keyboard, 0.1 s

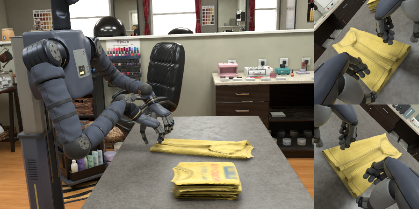R -40 490 1409, 8 99 7, 99 -8 14, 39, tips 15 20 125, 21 74 125, 4 74 125, -12 75 122, -27 76 109. L -2 491 1539, 3 99 -10, -74 9 66, 39, tips 15 -20 124, 21 -74 125, 4 -74 125, -13 -75 122, -27 -76 110. Base. Camera 543, -1 23 97, 100 4 0

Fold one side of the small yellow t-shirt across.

R> f2 w1 x1 L> d1 f2 s1
